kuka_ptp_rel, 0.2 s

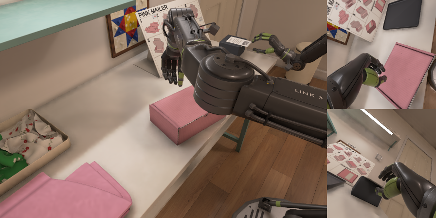R joints 30 83 -90 70 90 79 11, 431 -615 78, 95 -5 -31, 31 -2 95, 29, tips 15 25 124, 21 68 125, 4 69 125, -12 69 122, -28 71 109. L joints 95 8 -92 61 95 -72 1, 562 -18 154, -19 24 -95, -58 75 31, 10, tips 15 -34 125, 21 -59 125, 4 -60 125, -13 -60 122, -28 -62 109. Torso joints 338. Base. Camera 274 599 596, 38 -67 -64, -87 -50 0

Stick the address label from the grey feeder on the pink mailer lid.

R: PTP_REL {A1 1.79, A2 -1.75, A3 0.30, A4 -2.14, A5 -0.55, A6 -2.03, A7 0.39}
R: GRIP(22.1)
R: SET_thumb({thumb_x 0.1, thumb_y 0.7, thumb_z -0.1})
R: SET_index({index_x 0.0, index_y -1.0, index_z -0.2})
R: SET_middle({middle_x 0.0, middle_y -0.9, middle_z -0.2})
R: SET_ring({ring_x 0.0, ring_y -1.2, ring_z 0.0})
R: SET_little({little_x -0.1, little_y -1.9, little_z 0.0})
L: PTP_REL {A1 0.00, A2 0.02, A3 -0.01, A4 0.07, A5 -0.02, A6 0.02, A7 0.05}
